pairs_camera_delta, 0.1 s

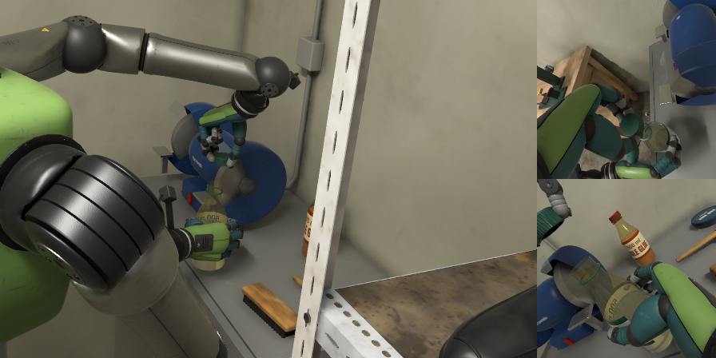R -117 93 1445, -7 -15 99, 99 8 8, 63, tips 15 6 124, 21 83 125, 5 85 125, -13 85 121, -28 81 109. L -92 -42 1379, -11 91 40, 79 32 -52, 27, tips 15 -25 124, 24 -69 126, 6 -66 125, -10 -43 56, -22 -41 51. Camera 762, 11 -91 -40

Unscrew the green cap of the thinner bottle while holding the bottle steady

R: position x=+0 y=+0 z=+0 rotation rx=+0.1 ry=+0.0 rz=+0.0 grip=+2 thumb thumb_x=+0 thumb_y=-1 thumb_z=+0 index index_x=+0 index_y=+2 index_z=+0 middle middle_x=+0 middle_y=+2 middle_z=+0 ring ring_x=+0 ring_y=+2 ring_z=+0 little little_x=+0 little_y=+3 little_z=+0 | L: position x=+29 y=-15 z=-12 rotation rx=-1.0 ry=+8.1 rz=+3.5 grip=-15 thumb thumb_x=+2 thumb_y=-17 thumb_z=-4 index index_x=-1 index_y=+11 index_z=-3 middle middle_x=+0 middle_y=+4 middle_z=-1 ring ring_x=+0 ring_y=+0 ring_z=+0 little little_x=+0 little_y=+0 little_z=+0
